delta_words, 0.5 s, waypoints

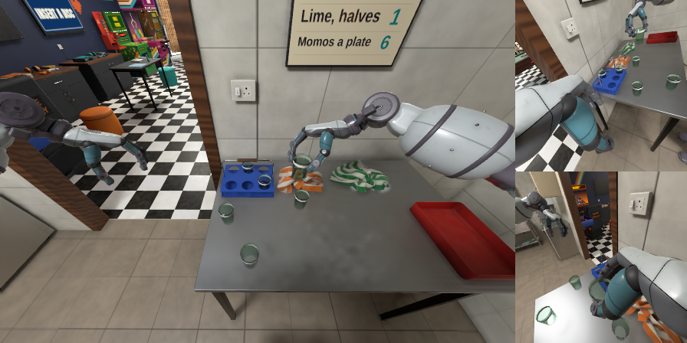R 145 363 438, -44 79 -43, -68 1 73, 50, tips 22 21 153, 30 91 154, 6 92 155. L -433 387 414, 20 96 -21, -72 0 -69, 79, tips 21 -8 153, 30 -108 155, 6 -108 155. Base. Head 0 43. Camera 1500, 0 68 73, 100 0 0

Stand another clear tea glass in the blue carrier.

R left 91 down 2 away 174 tipaway 1 close 15t501519497i500488498m500493498 L right 0 tipaway 0 open 1t500500500i500500500m500500500 B500500500
